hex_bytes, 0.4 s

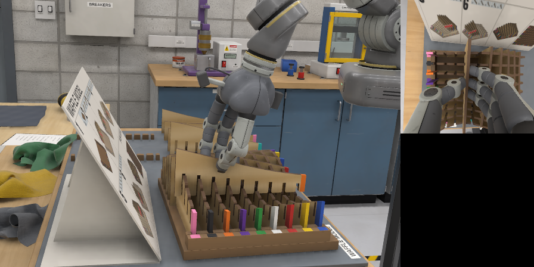R 56 280 843, -28 96 5, -19 -10 98, 0, tips 0 -13 175, 30 10 178, 0 10 177, -30 10 178. Base. Camera 428, 1 27 96, 100 -5 0

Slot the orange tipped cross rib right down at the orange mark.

7CA7E98BF7F67FD7FFFFF800800800800800800800800800800800800800800800
